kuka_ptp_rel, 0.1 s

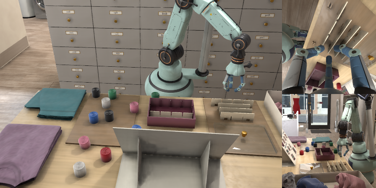R joints -56 7 114 -12 54 62, 225 325 132, 1 -1 -100, 100 1 1, 29, tips 0 -23 146, 20 11 146, -19 11 147. Torso joints 180. Base. Camera 1454 -8 822, -85 -10 -52, -11 99 -1

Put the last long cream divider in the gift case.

PTP_REL {A1 -1.23, A2 1.73, A3 -0.81, A4 -0.27, A5 -0.70, A6 1.52}
GRIP(29.5)
